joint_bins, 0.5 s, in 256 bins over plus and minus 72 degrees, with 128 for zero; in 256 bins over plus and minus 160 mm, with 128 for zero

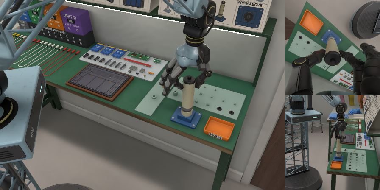R joints 22 44 45 103 -37 51 -136, 702 116 182, -4 0 -100, -100 7 4, 38, tips 0 -33 175, 30 94 176, 0 29 177, -30 95 176. Torso joints 605. Base. Camera 435 -570 773, 10 74 -66, 98 -18 -6

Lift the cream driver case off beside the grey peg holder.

131 129 133 128 124 131 109 39 128 128 128 128 128 128 128 128 128 128 128 128 128 128 128 128
